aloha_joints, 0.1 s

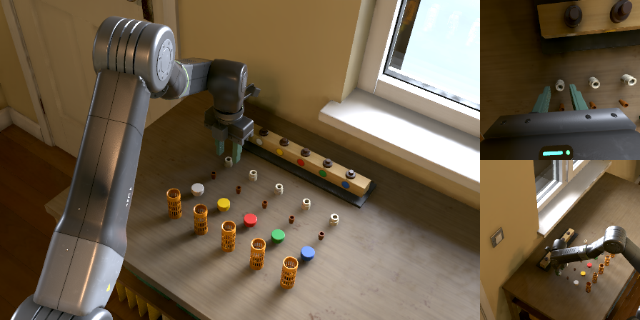R joints -20 57 63 0 59 20, 666 153 40, 0 0 -100, 1 -100 0, 38. Torso joints 455. Base. Camera -86 -402 940, 59 40 -70, 59 -81 3
[-0.353, 0.999, 1.105, -0.006, 1.036, 0.347, 0.34, 0.455, 0.000, 0.000, 0.000]

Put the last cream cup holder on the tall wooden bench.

[-0.356, 0.944, 1.094, -0.006, 1.102, 0.350, 0.71, 0.455, 0.000, 0.000, 0.000]
